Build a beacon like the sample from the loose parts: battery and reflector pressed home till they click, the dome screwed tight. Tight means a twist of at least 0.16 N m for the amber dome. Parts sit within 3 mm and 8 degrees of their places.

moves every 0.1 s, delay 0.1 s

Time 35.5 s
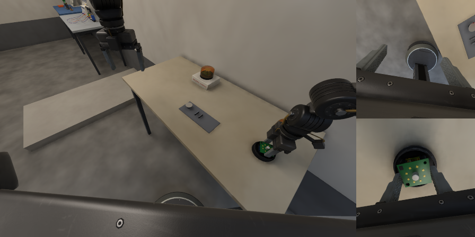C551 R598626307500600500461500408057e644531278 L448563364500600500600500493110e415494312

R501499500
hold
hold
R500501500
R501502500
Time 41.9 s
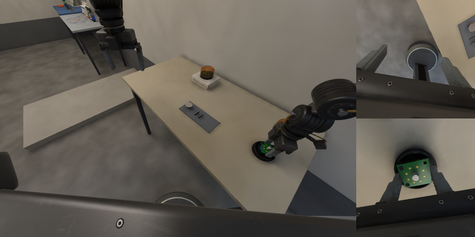C551 R599626307500600500461500408057e645531277 L448563364500600500600500493110e415494312

R499500501500502500500
R497500502500504500500
hold
hold
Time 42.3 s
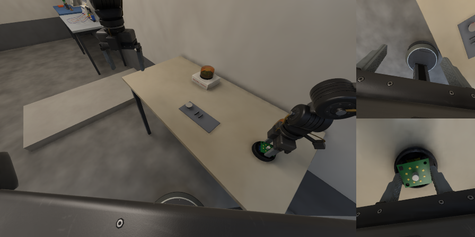C551 R599626307500600500458500409057e645531277 L448563364500600500600500493110e415494312

hold
hold
R500501499
R500502500
R500504500
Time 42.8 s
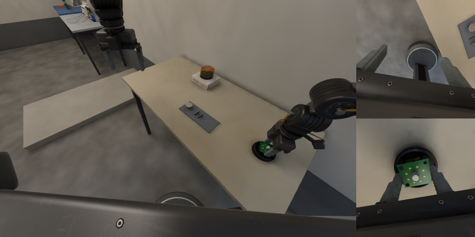C551 R599626307500600500458500409057e644531278 L448563364500600500600500493110e415494312

R500505501
R500506500
R500506500
hold
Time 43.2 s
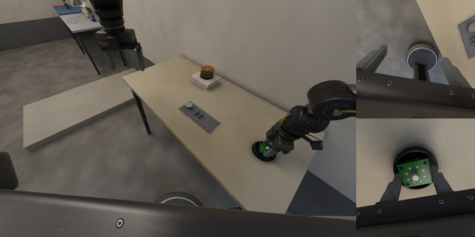C551 R599627308500600500458500409057e644532278 L448563364500600500600500493110e415494312

R500503500
hold
hold
R500503500500501500514
R500503500500501500511
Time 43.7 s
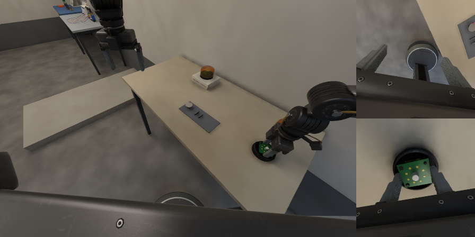C551 R599628308500600500458500409057e645532278 L448563364500600500600500493110e415494312

R500503500500500499500
hold
hold
hold
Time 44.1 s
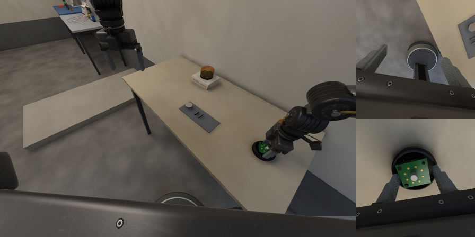C551 R599628308500600500458500409067e645532279 L448563364500600500600500493110e415494312

R501496500
R501485500
R495471504500499500500e497480497
R484460512500498500500e487471507
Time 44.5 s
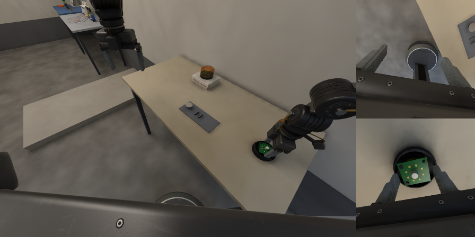C551 R599624307500600500458500409068e644531277 L448563364500600500600500493110e415494312

R470465524500495500500e474470524
R456481536500492500500e461478542
R448496544500491500500e452487552
R445501548500491500500e446493553
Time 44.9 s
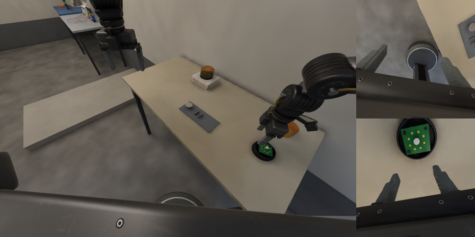C551 R585613318500600500465500406068e635520286 L448563364500600500600500493110e415494312

R445501549500490500500e444497548
R447500547500490500500e444499541
R447500546501490501500e444501535
R447500547501490501500
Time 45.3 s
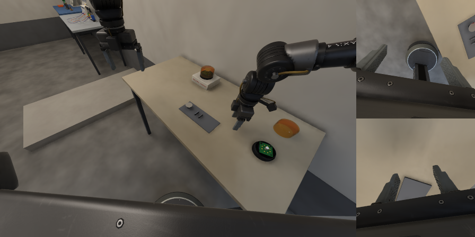C551 R566614335501600499476500403068e613518305 L448563364500600500600500493110e415494312

R446501548501490500500
R446500547500491500500
R446501547500491500500
R448501548501490500500
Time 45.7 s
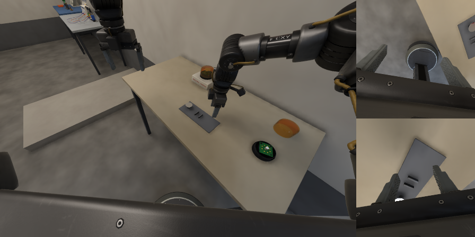C551 R542614356500600499491499400068e588520317 L448563364500600500600500493110e415494312

R450504545501490500500
R454507541501492500500
R462510533501495500500
R472512525502497500500
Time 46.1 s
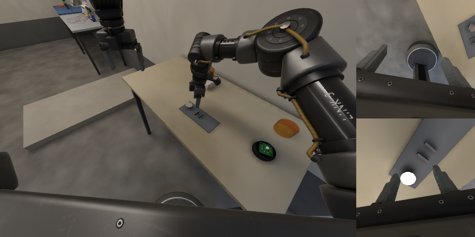C551 R522616373500600499503499400068e558527322 L448563364500600500600500493110e415494312

R486509514
R495505506
hold
hold
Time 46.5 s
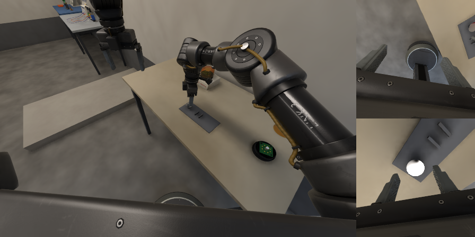C551 R516619378501600500505500400068e543534322 L448563364500600500600500493110e415494312

hold
R500511501
R499521501
R499525500
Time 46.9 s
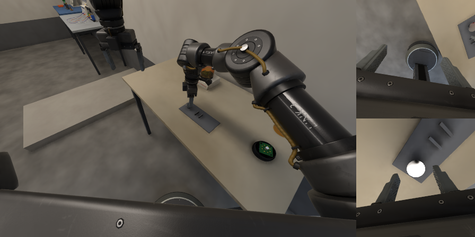C551 R516620378500600500505500400068e544535322 L448563364500600500600500493110e415494312

R500520501
R500512500
hold
hold
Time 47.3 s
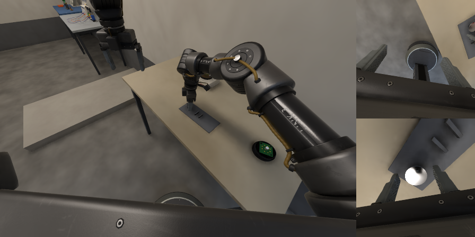C551 R516628378500600500505500400068e543541322 L448563364500600500600500493110e415494312

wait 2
R500500500500500500460
R500500500500500500460
R500499500500500500460
hold
R500500500500500500460
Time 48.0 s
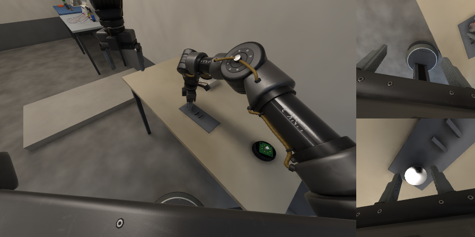C551 R515628378500600500505500400053e543541322 L448563364500600500600500493110e415494312

R500500500500500500460
hold
hold
R501494500
R502482499
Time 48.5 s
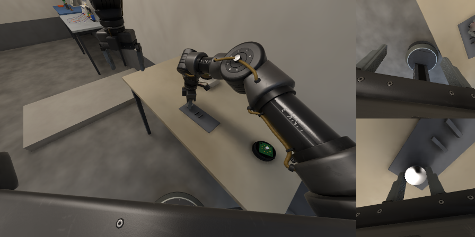C551 R515628378500600500505500400040e543541322 L448563364500600500600500493110e415494312

R504473497
R507472493
R507479493
R504490496
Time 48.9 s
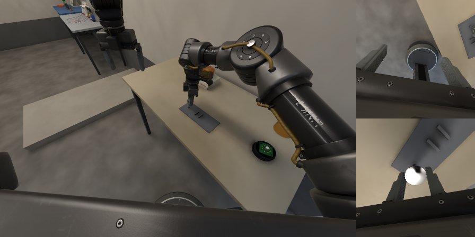C551 R517619377500600501505501400040e546533322 L448563364500600500600500493110e415494312

hold
hold
R500500500
R501498499
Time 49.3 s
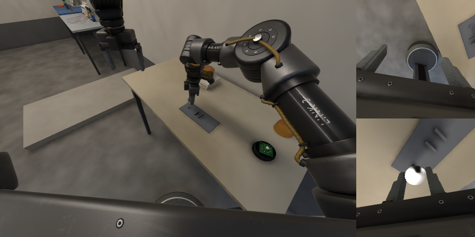C551 R518617376500600500505500400040e548531322 L448563364500600500600500493110e415494312

R505489497500499500500
R511480492500498500500
R526482479500495500500
R541490465499492501500
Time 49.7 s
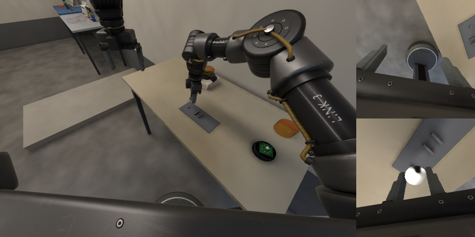C551 R520613375501600500506500400040e551527321 L448563364500600500600500493110e415494312

R553498457499491501500
R558500455499491500500
R556501454499490500500
R554500453499490500500
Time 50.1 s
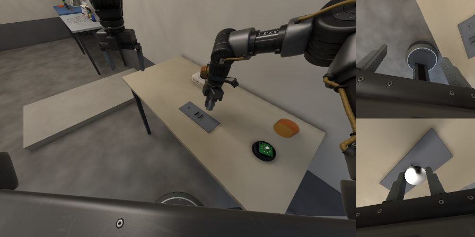C551 R539611360500600501518501402040e579518318 L448563364500600500600500493110e415494312

R554500452499490500500
R555499451499490500500e560490468
R557500450499490500500
R557501449499490500500e561505461
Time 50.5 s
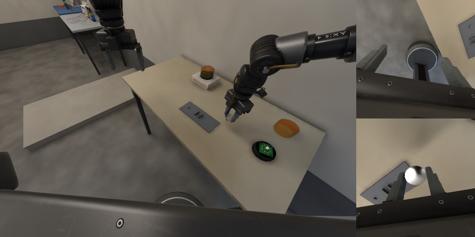C551 R563611338500600501533501406040e606514307 L448563364500600500600500493110e415494312

R557502450499490499500e561513457
R554501453499490499500e556512453
R550504456499491499500e549511452
R545507460499493500500e541513454
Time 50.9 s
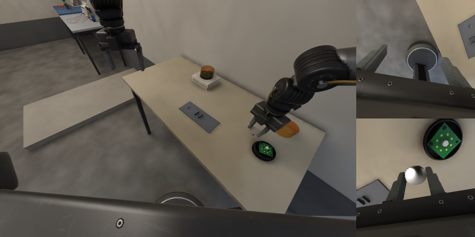C551 R586611319500600501546501411040e630517290 L448563364500600500600500493110e415494312

R534510469499495500500
R523511480
R511507491
R504503497500500499500
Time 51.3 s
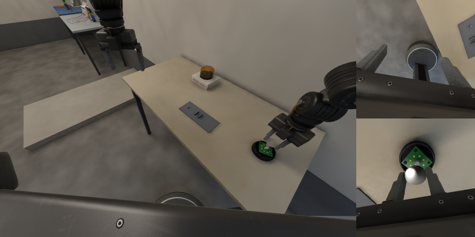C551 R597615309499600500551501414040e643522275 L448563364500600500600500493110e415494312

hold
hold
hold
R502504501
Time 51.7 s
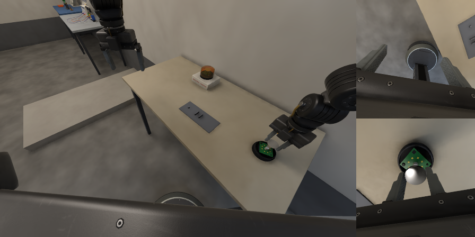C551 R599615308500600500552500414040e644523274 L448563364500600500600500493110e415494312

R502508502
R502510501
R501508501
hold
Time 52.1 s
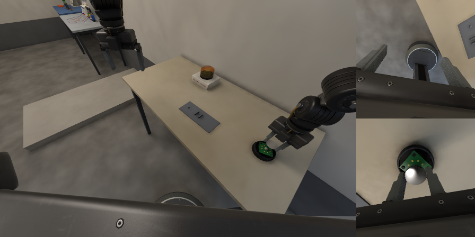C551 R599618308500600500551500414040e644525275 L448563364500600500600500493110e415494312

hold
hold
R499500500
R499501500
R499503499
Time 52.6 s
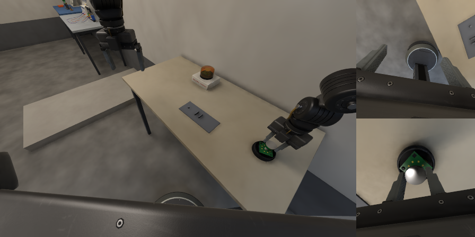C551 R599619308500600500551500414040e644525275 L448563364500600500600500493110e415494312

R500504499
R500505499
R500505500
R500503500
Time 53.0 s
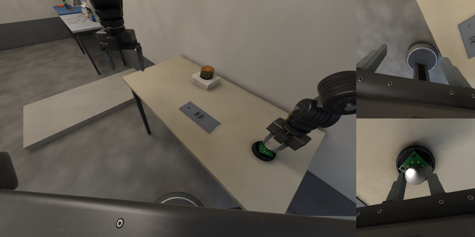C551 R599621308500600500551500414040e644526276 L448563364500600500600500493110e415494312

hold
R500500500
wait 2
R500502500
R500505500
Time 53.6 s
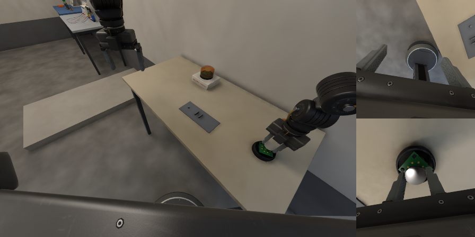C551 R599621308500600500551500414040e644527276 L448563364500600500600500493110e415494312

R500506500
R500506500
hold
hold
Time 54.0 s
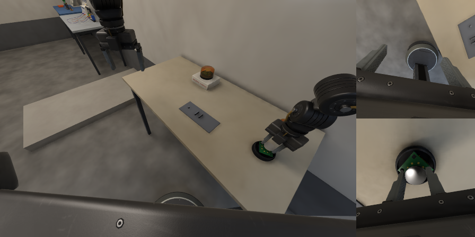C551 R599623308501600500551500414040e644528277 L448563364500600500600500493110e415494312

R500503501e503508499
R500501501e504508498
R501499500
R501497500
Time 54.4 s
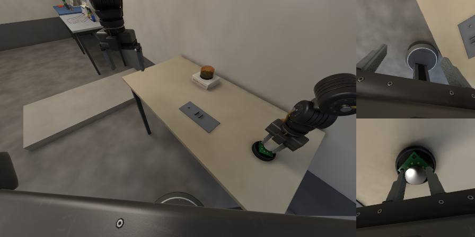C551 R599622308500600500551500414040e645529277 L448563364500600500600500493110e415494312

hold
R500498500
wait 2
R500502500
R500504500
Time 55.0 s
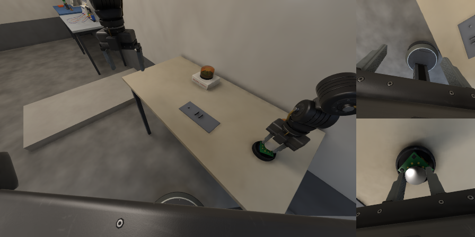C551 R599622308500600500551500414040e645529276 L448563364500600500600500493110e415494312

hold
hold
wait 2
R500501500500500500540
R500501500500500500540
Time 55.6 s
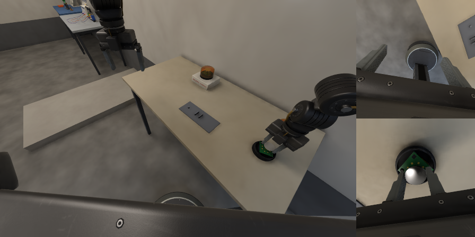C551 R599622308500600500551500414040e645530276 L448563364500600500600500493110e415494312

R500501500500500500540
R500501500500500500540
R500500500500500500540
R500499500500500500537
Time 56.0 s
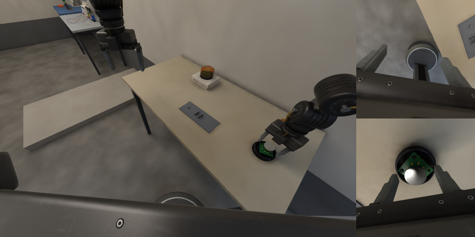C551 R599623308500600500551500414073e645530276 L448563364500600500600500493110e415494312

hold
hold
hold
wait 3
R500494500
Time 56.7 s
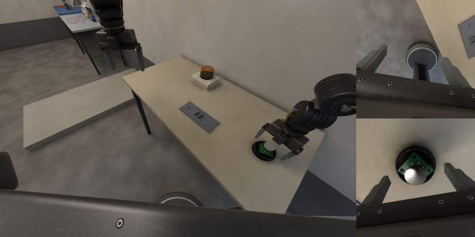C551 R599623308500600500551500414110e645530276 L448563364500600500600500493110e415494312

R500484500
R507474505500504500500
R520470513500509500500
R535475524500516500500
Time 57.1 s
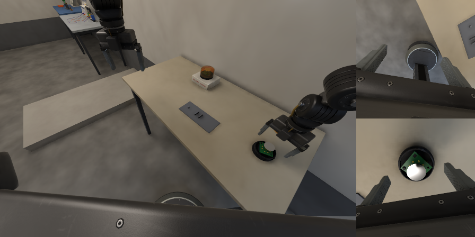C551 R601615309500600500549500413110e645527274 L448563364500600500600500493110e415494312

R547488534500521500500
R553499539500525500500e501502500
R555502540500526500500
R552504538500523499500
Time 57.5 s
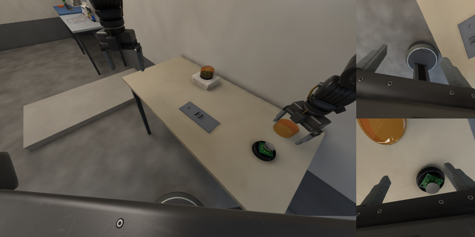C551 R620611323499600500520500402110e647527271 L448563364500600500600500493110e415494312

R548507534500519499500
R538511527501514499500
R527514519501508499500
R515513511
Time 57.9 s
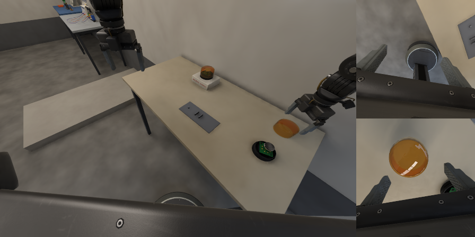C551 R636613335499600500497500400110e645528276 L448563364500600500600500493110e415494312

hold
hold
hold
hold
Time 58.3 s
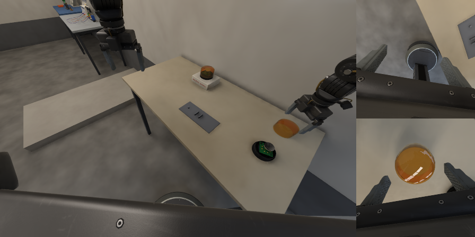C551 R640616337500600500495500400110e644530279 L448563364500600500600500493110e415494312

R500509500
R500519500
R500523501
R500521501
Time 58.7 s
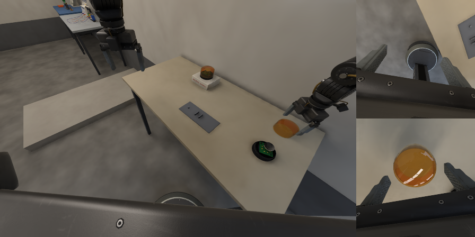C551 R640620338500600500495500400110e644532279 L448563364500600500600500493110e415494312

R500518501
R500516500
R500509500
hold
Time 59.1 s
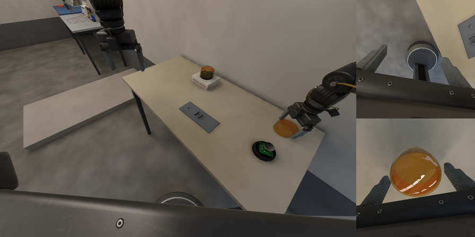C551 R640628338500600500495500400110e644536281 L448563364500600500600500493110e415494312

hold
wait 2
R500500500500501500460
R500500500500501500460
R500500500500500500460
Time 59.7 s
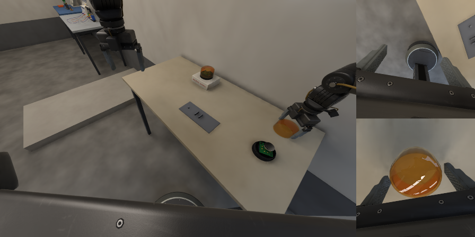C551 R640629338500600500494500400105e644536281 L448563364500600500600500493110e415494312

R500500499500500500460
R499500499500500500490
R499500500500500500490
R500493500500500500490
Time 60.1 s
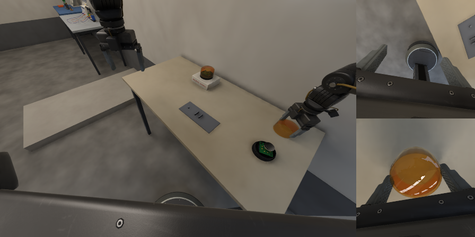C551 R640629338500600500494500400095e644536281 L448563364500600500600500493110e415494312

R501481500
R498472498
R493472494e500483493
R492479493
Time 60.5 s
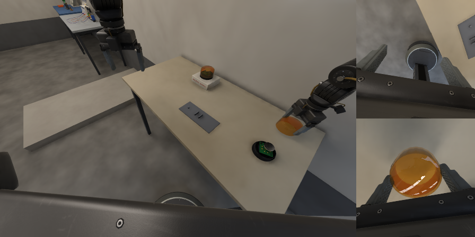C551 R639621337500600500494500400095e644533279 L448563364500600500600500493110e415494312

R495490496
hold
hold
hold
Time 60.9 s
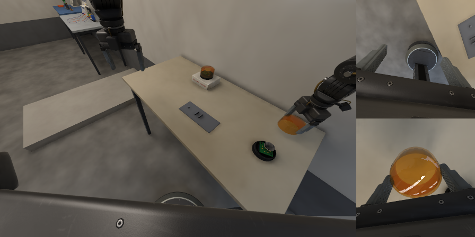C551 R638617336500600500494500400095e644530278 L448563364500600500600500493110e415494312

R497490499500498500500
R493481496500495500500
R483479488500486500500
R473486478500477500500
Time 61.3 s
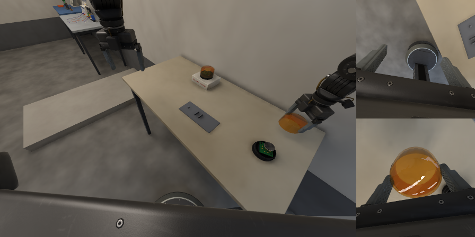C551 R636613335500600500499500400095e644528277 L448563364500600500600500493110e415494312

R462492470500468500500
R455496466500463500500
R451498465499461500500
R451499465499462500500e499492497
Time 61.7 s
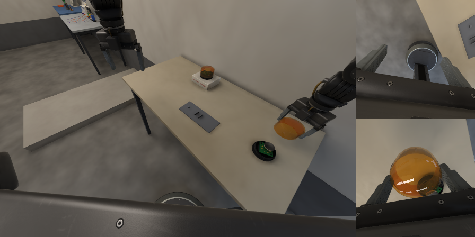C551 R620610323501600501543501410095e647526271 L448563364500600500600500493110e415494312

R455501467499467501500
R461503471499473501500
R471504478499483501500
R480504485499491501500
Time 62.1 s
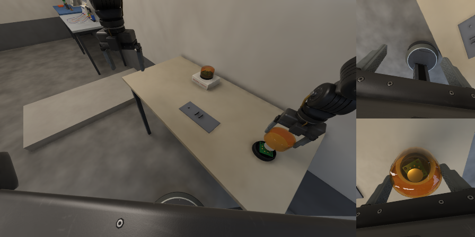C551 R604610311501600500577500436095e646524271 L448563364500600500600500493110e415494312

R489503492
R496501496500499500500
R499500499
hold
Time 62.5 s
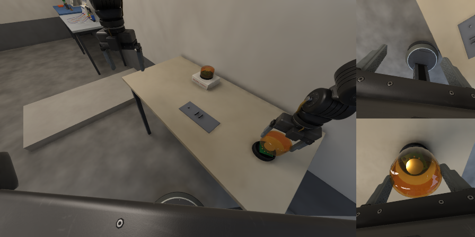C551 R600611308500600500580500440095e645523272 L448563364500600500600500493110e415494312

hold
R500508501
R499517501
R499522501
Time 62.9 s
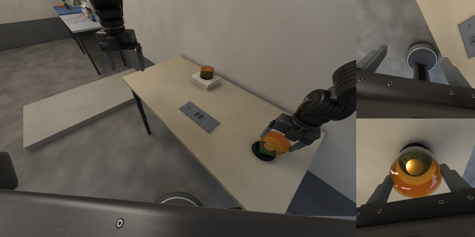C551 R600613308500600500580500440095e645524273 L448563364500600500600500493110e415494312

R499520501
R500515501
R500510500
R499505500
